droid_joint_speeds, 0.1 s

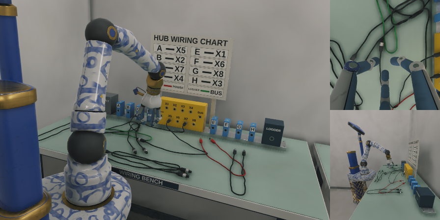R joints -35 17 -34 108 27 52 16, 501 101 111, 13 22 -97, 88 -48 1, 28, tips 0 -22 147, 19 11 146, -19 11 147. Torso joints 472. Base. Camera -446 -586 545, 80 51 -31, 55 -83 6

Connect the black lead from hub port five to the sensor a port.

[0.36, 0.22, 0.22, 0.12, 0.30, -0.12, -0.97, 0.80, 0.000, 0.000, 0.000, 0.000, 0.000, 0.000, 0.000, 0.000, 0.000, 0.000, 0.000, 0.000, 0.00]
